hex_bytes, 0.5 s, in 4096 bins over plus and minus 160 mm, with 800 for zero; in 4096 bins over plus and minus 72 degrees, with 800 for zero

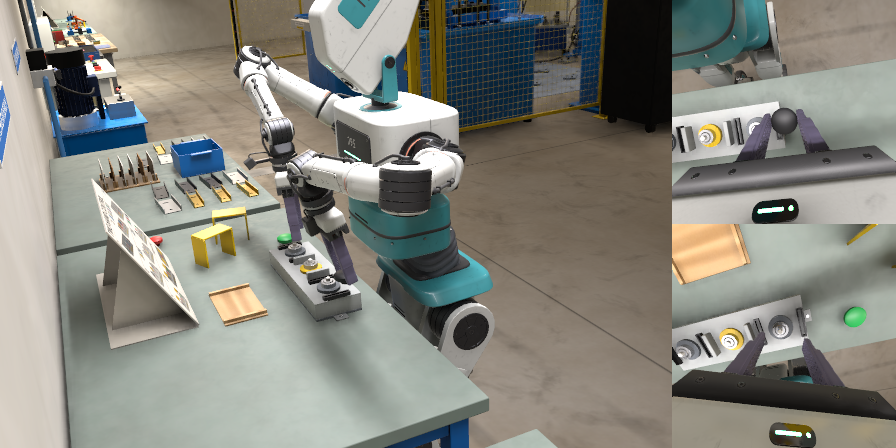R -151 653 1622, 7 100 -1, 1 1 100, 70. L -30 651 1347, 24 97 9, 38 0 -93, 47. Base. Camera 1606, -3 37 93, 100 8 0

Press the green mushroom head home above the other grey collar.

99DD6883F7EC79076F74173250B7D4800800800B86800800800
